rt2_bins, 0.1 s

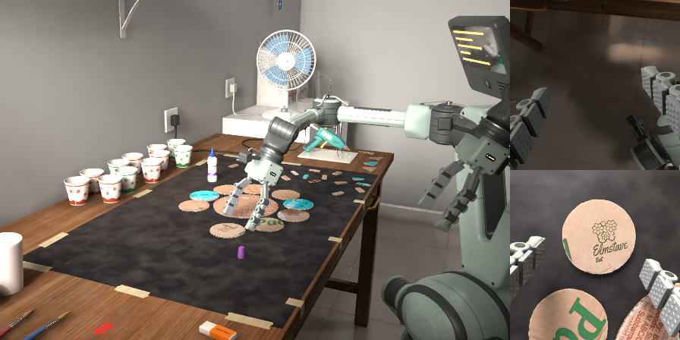R 664 -252 27, 49 7 -87, 14 -99 0, 100. L 446 167 170, 45 -21 -87, -43 -90 0, 95. Camera 1095 850 508, -38 -88 -29, -92 39 2

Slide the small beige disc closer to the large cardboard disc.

0 132 128 127 127 128 116 34 128 128 128 128 128 128 46
